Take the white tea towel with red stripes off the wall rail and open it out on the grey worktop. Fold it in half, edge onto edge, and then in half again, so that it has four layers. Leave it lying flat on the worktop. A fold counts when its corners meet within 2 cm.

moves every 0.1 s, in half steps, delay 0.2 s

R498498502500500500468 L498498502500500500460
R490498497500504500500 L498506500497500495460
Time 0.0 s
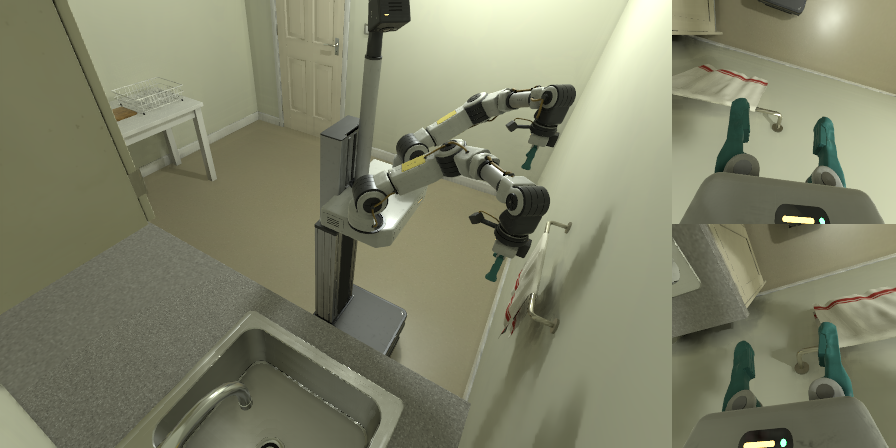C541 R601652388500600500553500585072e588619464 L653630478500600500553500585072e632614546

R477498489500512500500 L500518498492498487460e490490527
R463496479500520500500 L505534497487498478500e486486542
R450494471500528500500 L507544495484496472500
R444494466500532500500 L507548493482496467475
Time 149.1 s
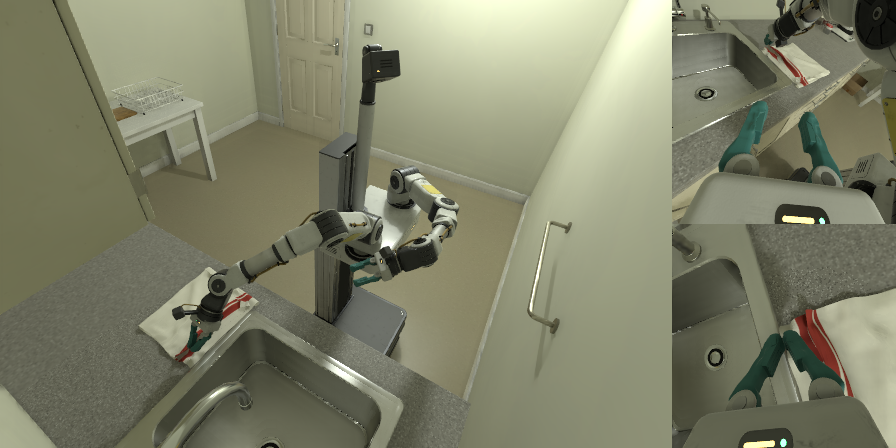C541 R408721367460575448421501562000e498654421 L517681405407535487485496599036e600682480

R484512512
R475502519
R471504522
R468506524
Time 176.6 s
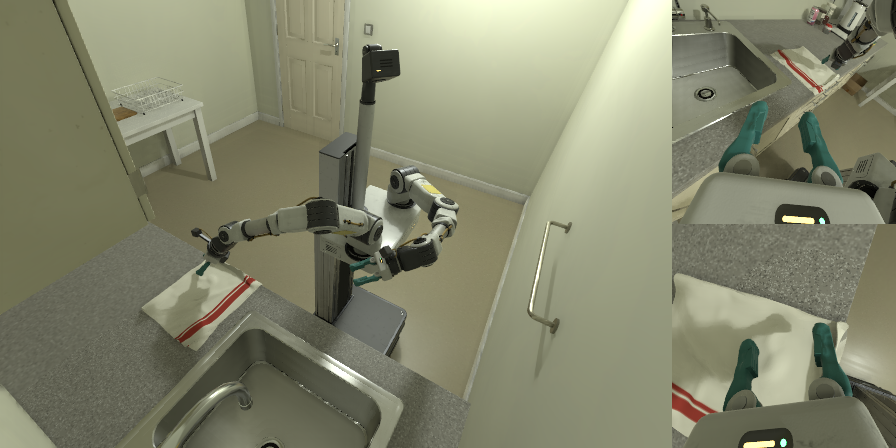C541 R393719443438578499497499600057e496647430 L517681405407535487485496599036e600682480

R508492414497462504500
R510492413497462504500
R512490413498462502500
R512492411498460502500
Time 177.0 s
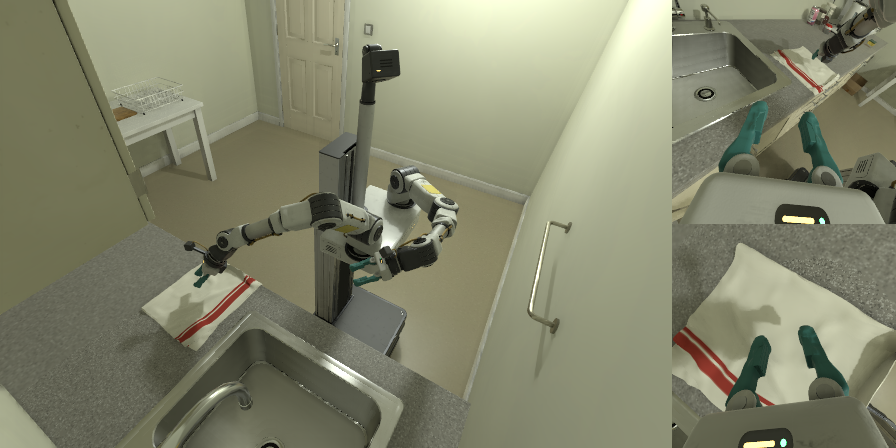C541 R394718425439577482471499596032e497644432 L517681405407535487485496599036e600682480

R510492413498462502500
R510492413495462503500
R512492415495462503500
R512492415497460504500
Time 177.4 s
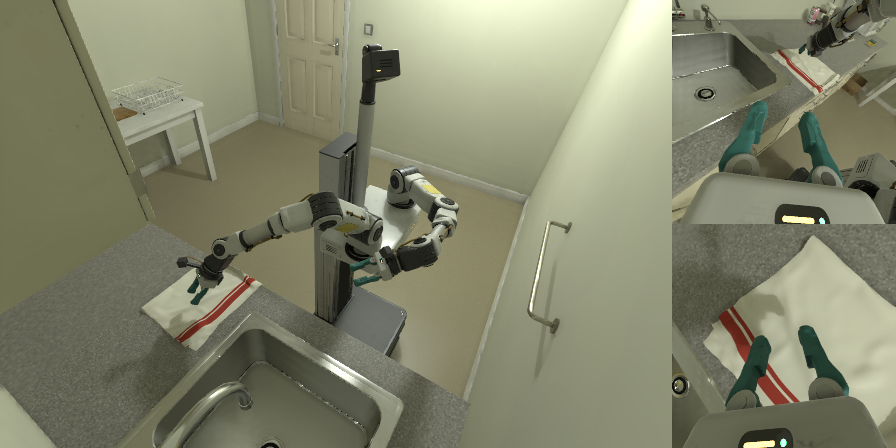C541 R396716406445576466447500585032e496644433 L517681405407535487485496599036e600682480

R512494413498460502500
R510504411498460502500
R510518411498462500500
R510522425498470500500
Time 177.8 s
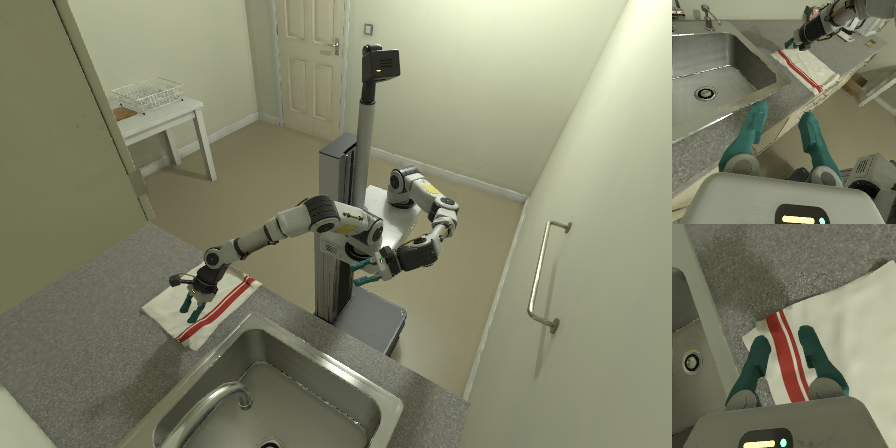C541 R398716388455575451426500567032e493649431 L517681405407535487485496599036e600682480

R509520447498478500500
R506510473
hold
hold
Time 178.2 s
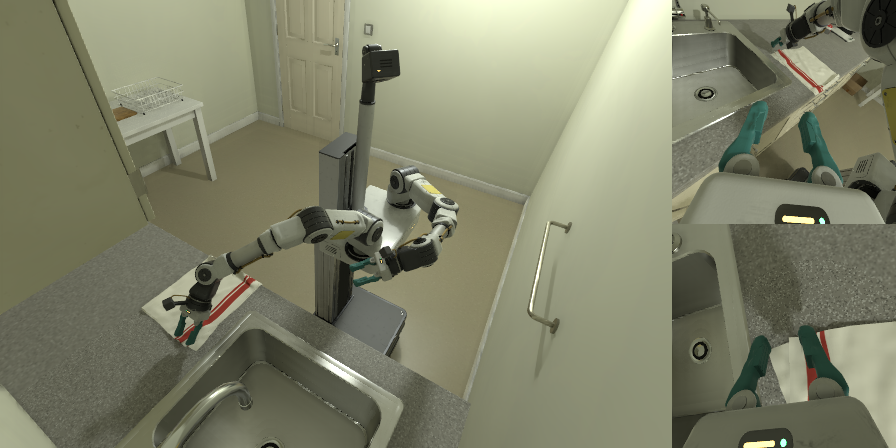C541 R400720376464575444416500554032e489655429 L517681405407535487485496599036e600682480

R502498502500498500500
hold
hold
hold
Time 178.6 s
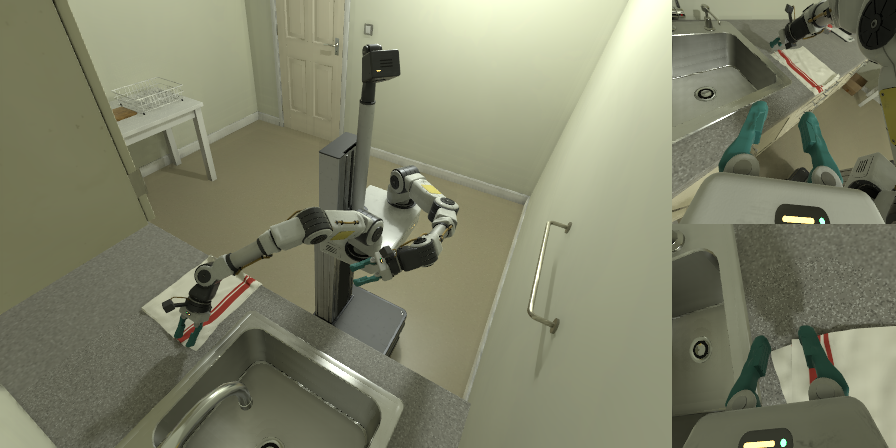C541 R400720376465575443415500553032e489655429 L517681405407535487485496599036e600682480

R503524510496502497495
R503548519495502493500
R502548516
R501528508498500498500
R502512502
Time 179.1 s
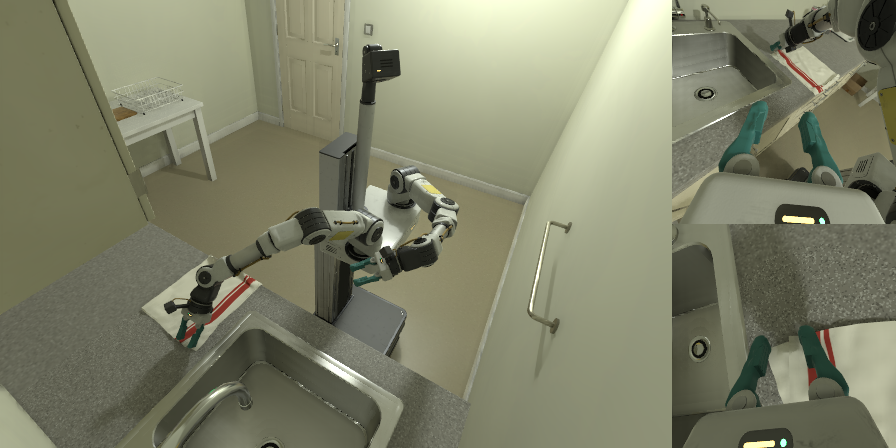C541 R400727378466574442416504554032e486657430 L517681405407535487485496599036e600682480

hold
hold
hold
hold
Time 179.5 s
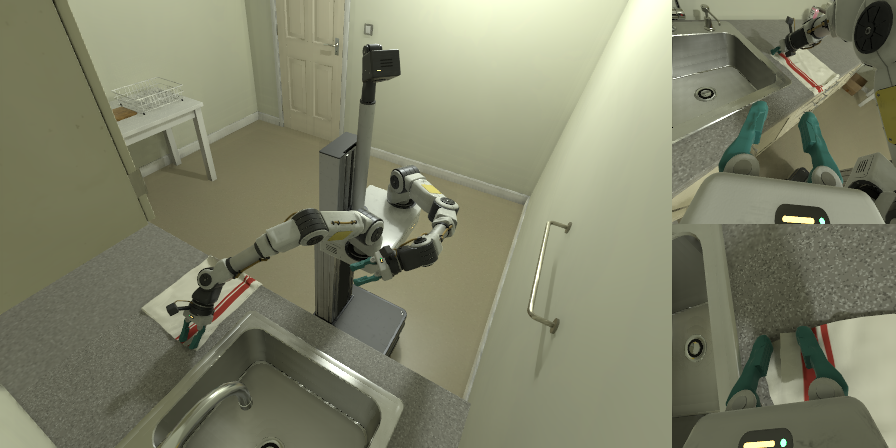C541 R399728378466574442416503554027e486658430 L517681405407535487485496599036e600682480

hold
hold
R504506501500500498473
hold
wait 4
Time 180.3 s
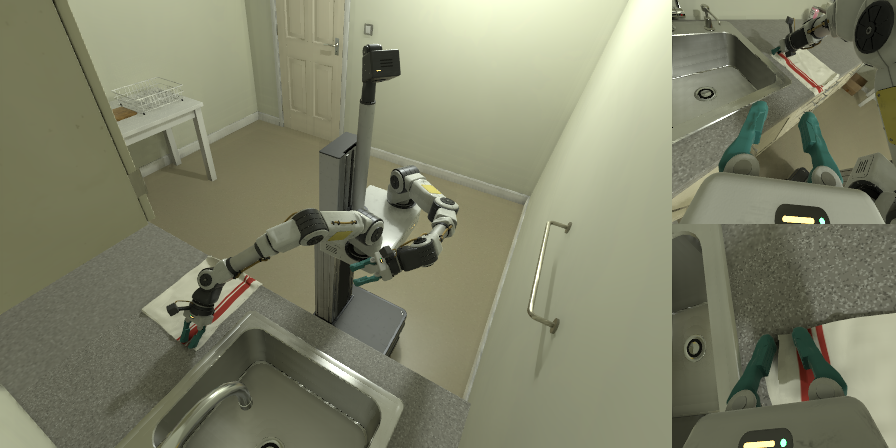C541 R400729378466574442416504554002e486658430 L517681405407535487485496599036e600682480

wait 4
R506484499502500502500
R511468495505500507500
R517460490
R526466489
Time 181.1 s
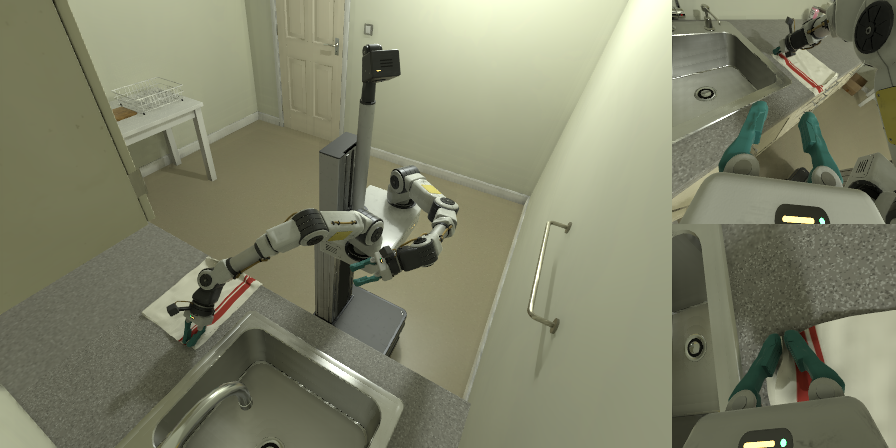C541 R400727378466574442416503554002e488656429 L517681405407535487485496599036e600682480

R526478489
R521492491
R515498494
hold
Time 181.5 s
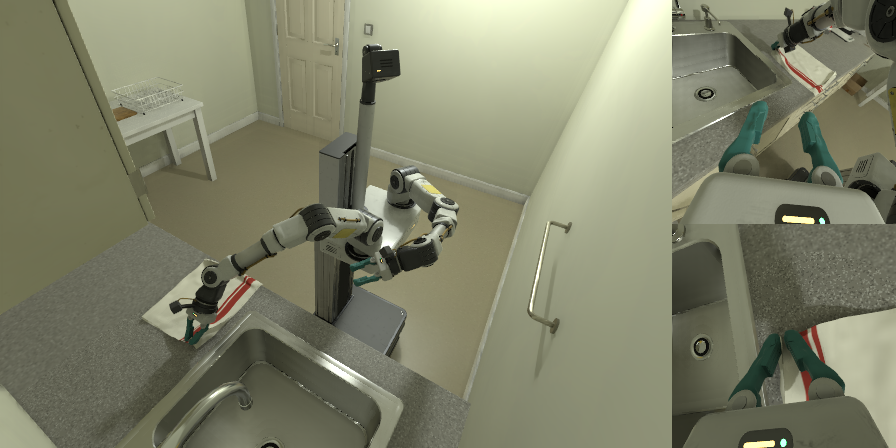C541 R405722376464574444416500554002e492652429 L517681405407535487485496599036e600682480

hold
hold
hold
hold
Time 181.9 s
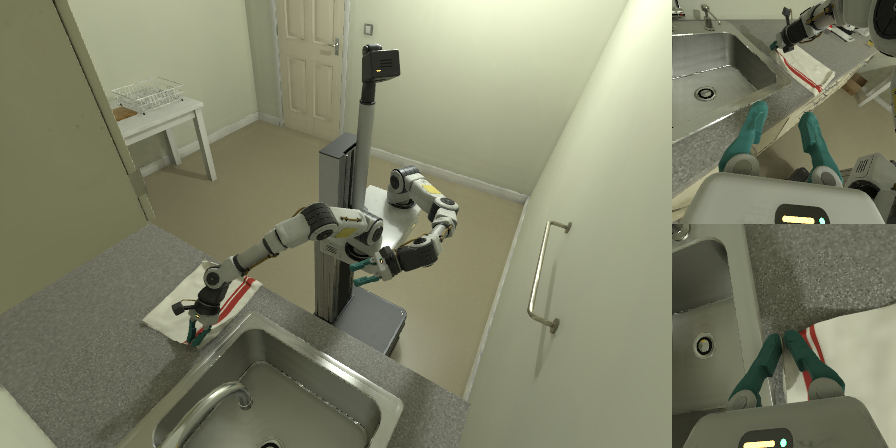C541 R406722375464574444416500554002e492651429 L517681405407535487485496599036e600682480

hold
hold
hold
R502498500500498500500
hold
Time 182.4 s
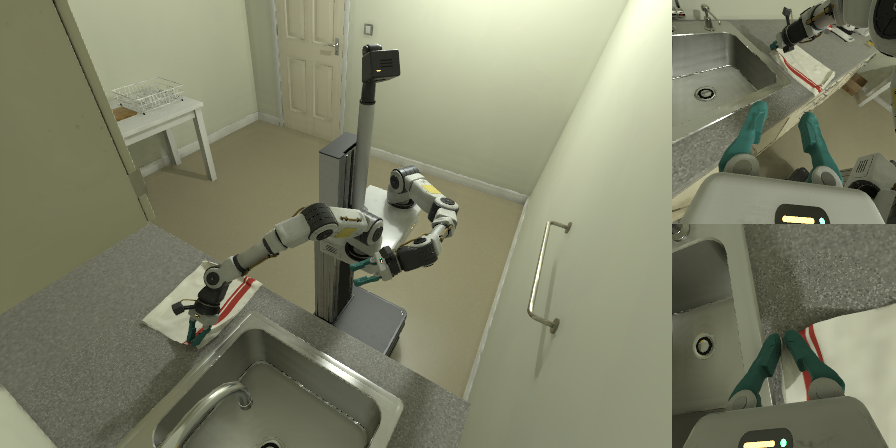C541 R406722375464574444416500554002e492651429 L517681405407535487485496599036e600682480

hold
hold
hold
hold
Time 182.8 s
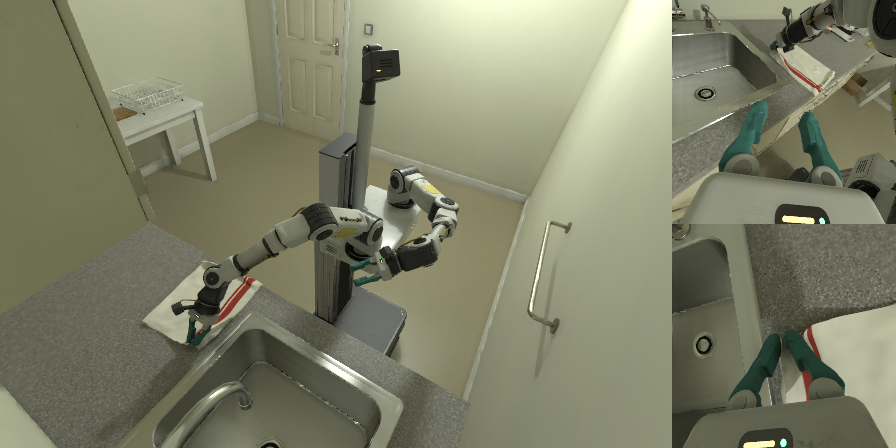C541 R406722375465575443415500553002e492651429 L517681405407535487485496599036e600682480

R502498502
hold
hold
hold
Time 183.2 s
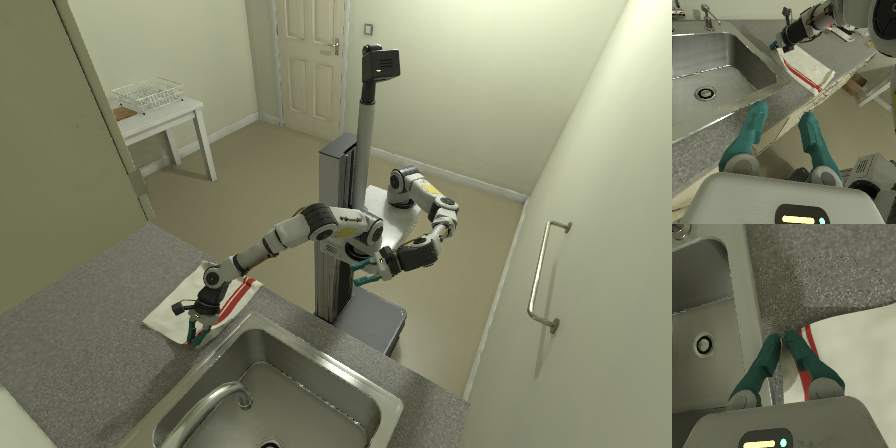C541 R406722375465575443415500553002e492651429 L517681405407535487485496599036e600682480

hold
hold
hold
hold
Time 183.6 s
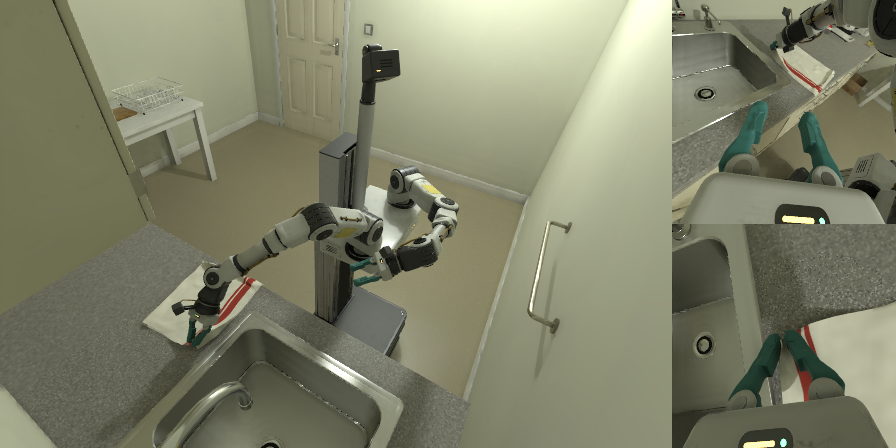C541 R406722375465574443415500553002e492651429 L517681405407535487485496599036e600682480

hold
hold
hold
hold
